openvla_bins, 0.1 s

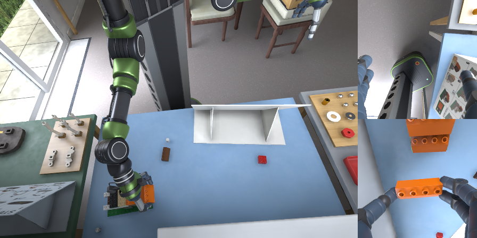R -110 269 685, 32 55 77, -16 -77 61, 58, tips 0 -35 145, 12 41 146, -12 40 147. L 515 -390 792, 10 50 86, 4 86 -51, 126, tips 0 75 145, 12 -74 147, -12 -74 147. Base. Camera 863, -10 -50 -86

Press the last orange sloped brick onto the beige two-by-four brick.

113 129 128 132 126 129 88 128 128 128 128 128 128 128 128 128 128 128 128 128 128 128 255 128 128 128 128 128 128 128 128 128 128 128 128
